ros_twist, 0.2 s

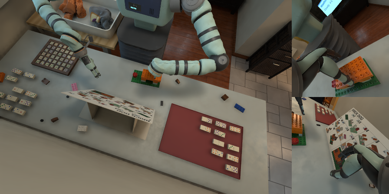R 418 -158 893, -15 12 -98, 72 69 -3, 46, tips 12 10 104, 18 68 105, 4 69 105. L 275 148 848, 0 0 -100, 94 33 0, 77, tips 13 5 105, 18 -84 106, 4 -84 105. Base. Camera 777 199 1597, -39 -6 -92, -30 95 6

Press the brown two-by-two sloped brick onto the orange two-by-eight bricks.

right_twist: {linear: {x: 0.035, y: -0.196, z: -0.016}, angular: {x: -0.25, y: -0.18, z: -0.56}}
right_gripper: {position: 0.046}
right_thumb: {thumb_x: 0.000, thumb_y: 0.000, thumb_z: 0.000}
right_index: {index_x: 0.000, index_y: 0.000, index_z: 0.000}
right_middle: {middle_x: 0.000, middle_y: 0.000, middle_z: 0.000}
left_twist: {linear: {x: 0.047, y: 0.030, z: -0.004}, angular: {x: 0.00, y: 0.01, z: 0.61}}
left_gripper: {position: 0.078}
left_thumb: {thumb_x: 0.000, thumb_y: 0.000, thumb_z: 0.000}
left_index: {index_x: 0.000, index_y: 0.000, index_z: 0.000}
left_middle: {middle_x: 0.000, middle_y: 0.000, middle_z: 0.000}
cmd_vel: {linear: {x: 0.000, y: 0.000}, angular: {z: 0.00}}
